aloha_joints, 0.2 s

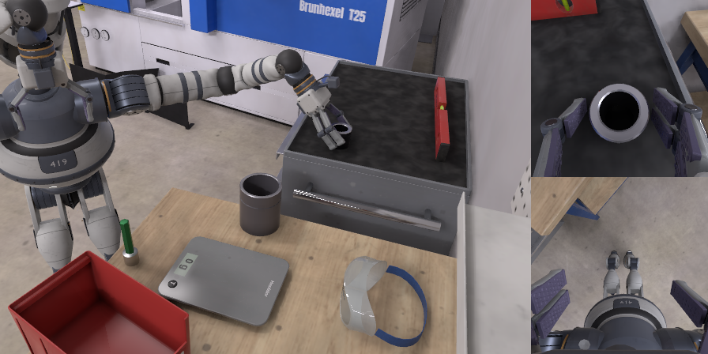R joints 169 5 77 80 -30 -97 71, 280 25 210, 0 0 -100, 0 -100 0, 120. L joints 148 95 81 84 65 78 23, 391 691 92, 56 44 -71, 62 -79 0, 82. Torso joints 399. Camera 1236 39 698, -72 37 -58, 43 90 3
[2.579, 1.659, 1.411, 1.469, 1.132, 1.360, 0.394, 0.68, 2.957, 0.096, 1.352, 1.391, -0.523, -1.700, 1.245, 1.00, 0.399]

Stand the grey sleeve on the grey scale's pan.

[2.602, 1.662, 1.440, 1.495, 1.125, 1.416, 0.394, 0.68, 2.958, 0.096, 1.352, 1.392, -0.523, -1.701, 1.245, 1.00, 0.399]
